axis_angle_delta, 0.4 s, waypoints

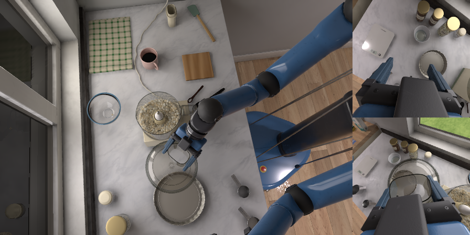R 686 112 358, 53 48 -70, 67 -74 0, 81. L 619 434 334, 39 16 -91, 37 -93 0, 94. Camera 700 232 1264, -4 -28 -96, -99 14 0

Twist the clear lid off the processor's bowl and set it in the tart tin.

right position: -1.3 9.4 -10.7; rotation: 0.02 0.03 -1.00 4.0; gripper: 7.1
left position: 0.0 0.0 0.0
